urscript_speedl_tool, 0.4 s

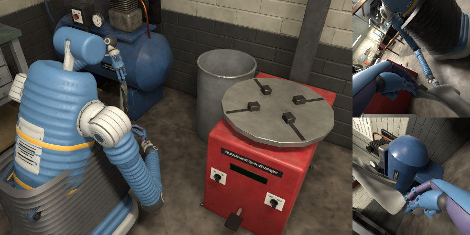R -330 1319 1553, -91 -27 31, 32 0 95, 0, tips 11 35 143, 25 41 142, 6 46 142, -9 36 57. L -344 984 1607, 17 99 -3, -38 9 92, 0, tips 9 -38 143, 21 -47 142, 5 -50 143, -9 -36 58. Camera 1584, -1 62 78, 100 1 0

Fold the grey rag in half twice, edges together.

speedl(in_tool([0.000, 0.000, 0.000, 0.00, 0.00, 0.00]), a=5) # right
rq_move(254) # right
set_thumb([0.000, 0.000, 0.000]) # right
set_index([0.000, 0.000, 0.000]) # right
set_middle([0.000, 0.000, 0.000]) # right
set_ring([0.000, 0.000, 0.000]) # right
speedl(in_tool([0.000, 0.000, 0.000, 0.00, 0.00, 0.00]), a=5) # left
rq_move(255) # left
set_thumb([0.000, 0.000, 0.000]) # left
set_index([0.000, 0.000, 0.000]) # left
set_middle([0.000, 0.000, 0.000]) # left
set_ring([0.000, 0.000, 0.000]) # left
